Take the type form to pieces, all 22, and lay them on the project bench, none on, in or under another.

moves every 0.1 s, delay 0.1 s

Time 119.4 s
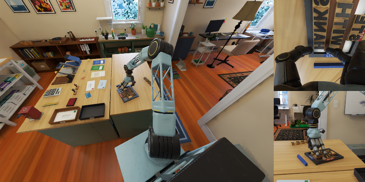C548 R473705455495600497412495452038t500468658i530623659m500530660r470625657e530562385

R500507500
R500505500
hold
hold
hold
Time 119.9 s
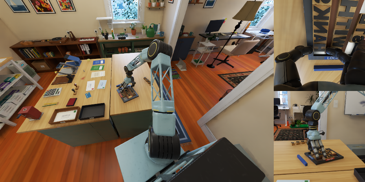C548 R473708455495600497412494452038t500468658i530623659m500530660r470625657e530564386

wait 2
Rt500504500i500502498m500496500
Rt500505500m500495500
Rt500505500m500495500
Rt500501500m500499500
Rt500500499i500501499m500497498r500498502
Rt500501498i500497502m500495497r500493506
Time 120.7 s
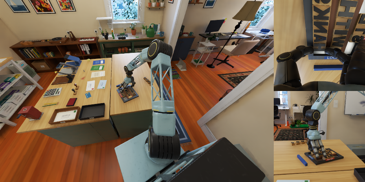C548 R473707455495600498412494452032t500471658i530622659m500527661r470625657e530564386

Ri500494505
Rt500502499i500494505m500495498r500492506
Ri500494504m500495499r500492506
Rt500503499i500494504r500492506
Rr500492505
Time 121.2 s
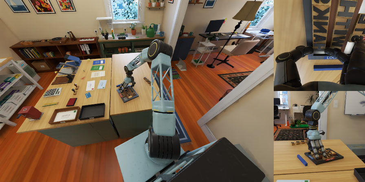C548 R473707455494600497412494452032t500470657i530617664m500526660r470614665e530564386

Ri500492506r500492505
R501500500r500492505
R501498500r500492504
R501495500
R501493500
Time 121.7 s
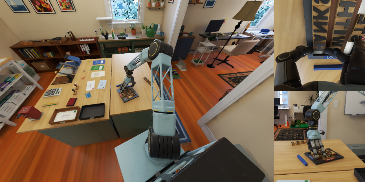C548 R473707455494600497412493453032t500470657i530614666m500526660r470602673e531564386

R501490500
R500489500
R500488501
R500490500e505497498
R500493500
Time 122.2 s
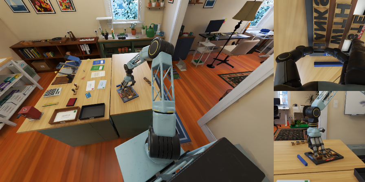C548 R473702455495600498412494452032t500471658i530609669m500526660r470600673e531561384

hold
hold
hold
hold
R508497501
R517494502
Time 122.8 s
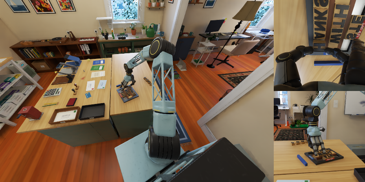C548 R473701455495600497412494452032t500471658i530609669m500526660r470600673e532561384

R529493504
R537494505
R544498506
R549499506
R552501506499500500500
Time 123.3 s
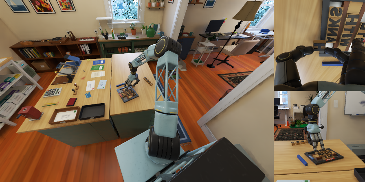C548 R487698456495600498412494452032t500471658i530609669m500526660r470600673e541558381

R552500506
R552501507
R552500506
R552500506
R552500506
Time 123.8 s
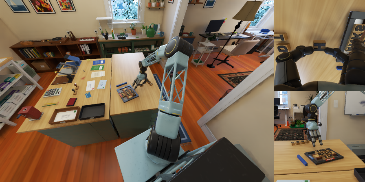C548 R514699459495600497412494452032t500471658i530609669m500526660r470600673e555559378

R552500506
R552501505
R548503505
R542505505
R532506505
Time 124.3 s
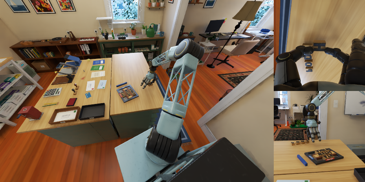C548 R539699461495600497412494452032t500471658i530609669m500526660r470600673e568561375

R523507503
R512510501e509509501
R504513500
R499513500
R498512500
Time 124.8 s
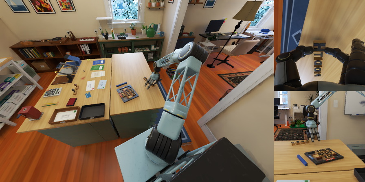C548 R550703463495600497412494452032t500471658i530609669m500526660r470600673e574565375

R499510500
R500507501
R500504501
R500502500
hold
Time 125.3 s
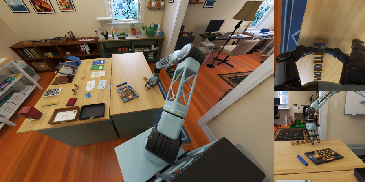C548 R549708463495600497412494452032t500471657i530609669m500526660r470600673e574567377

R500501500
hold
Rm500494497
hold
Rt500502500m500497499
Rt500501500m500500501
Rt500499500m500501500
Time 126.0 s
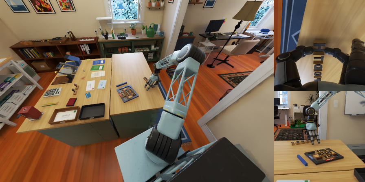C548 R549708463495600497412494452032t500471657i530609669m500526660r470600673e574567377

hold
Rt500498500m500502500
Rt500498500m500502500
Rt500497500i500502499m500503500r500503498
Rt500499500i500508494r500512493
Ri500510493r500518489
Ri500508493
Ri500508493r500511492
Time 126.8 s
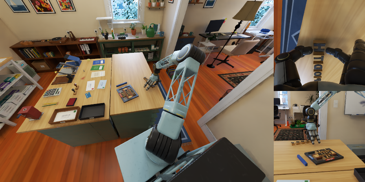C548 R549708463495600497412494452038t500468657i530617664m500529660r470613666e574568377

Ri500505496r500508494
Ri500505496r500506495
Ri500505496r500504497
Ri500504496
Rr500501499
Ri500503497
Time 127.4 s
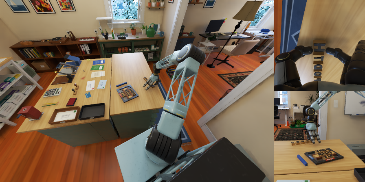C548 R549708463495600497412494452038t500468657i530622660m500529661r470625657e574568377

R500499499i500505496
R500496499i500503497r500503497
R500492499i500503497
R500487500
R499484499
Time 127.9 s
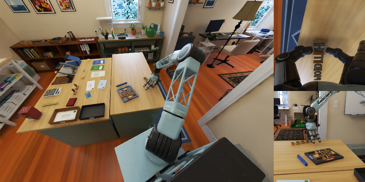C548 R549707463495600497412494452038t500468657i530624658m500529661r470622659e574566376

R493486496
R484489491
R474492485
R466493481
R459496475
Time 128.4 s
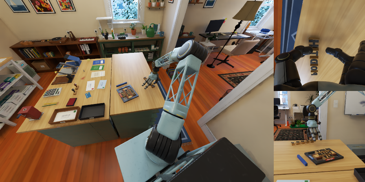C548 R544701460495600497412494452038t500468657i530625657m500529660r470622659e571561373

R454498473
R452499471
R452499471
R453499471
R452500471
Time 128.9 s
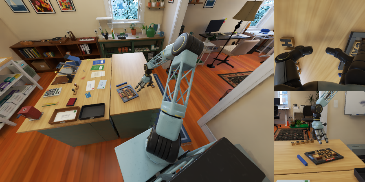C548 R521699447495600497412495452038t500468657i530625657m500529660r470622659e559552371

R452500472
R453500472
R457501474e479493499
R462503477
R471506482
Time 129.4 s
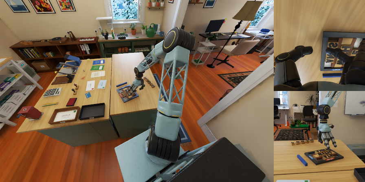C548 R498700433495600497412495452038t500468657i530625657m500530660r470622659e546546370

R478507486
R488509492
R496511497
R500511500
R500510500
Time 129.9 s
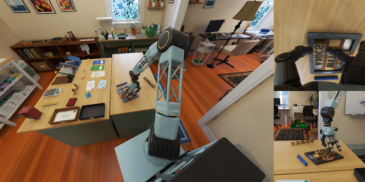C548 R488704427495600497412494452038t500468657i530625657m500530660r470622659e539546372

R500507500
R501505500
hold
R500501500
hold
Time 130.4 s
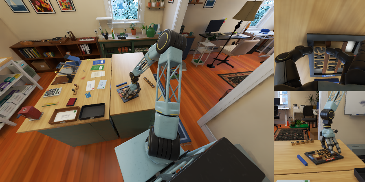C548 R488707427495600497412494452038t500468657i530625657m500530660r470622659e539549374

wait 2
Rt500504501m500496500r500502498
Rt500505501m500494500
Rt500505500
Rt500504500m500500499
Rt500500499i500499501m500497498
Rt500501498i500493506m500494497r500499501
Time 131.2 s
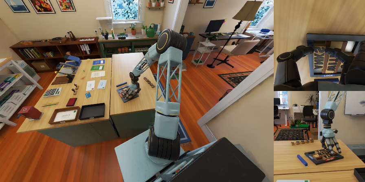C548 R488707427495600497412494452032t500472658i530625657m500527661r470621660e539548374

Rr500495504
Ri500492506r500493505
Ri500492506r500493505
Ri500492506r500492506
Ri500492505r500492506
